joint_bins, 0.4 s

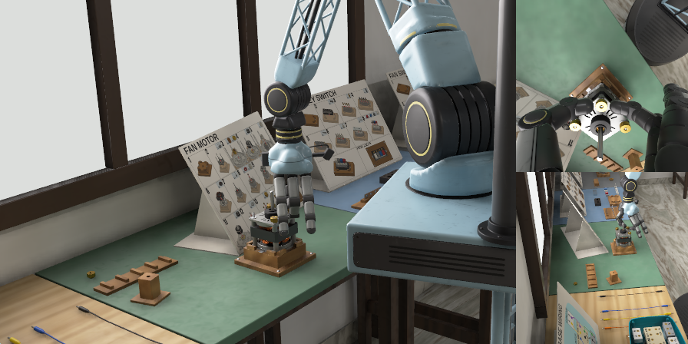R joints 49 35 17 126 -27 23 -129, 488 -289 919, 0 0 -100, -48 88 0, 24, tips 0 -25 157, 30 109 169, 0 22 159, -30 106 171. Torso joints 580. Base. Camera -184 1257 1524, 42 -86 -29, -90 -42 -6

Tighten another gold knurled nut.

137 130 139 128 113 131 97 42 128 129 128 128 134 122 128 127 128 128 136 122 128 128 128 128
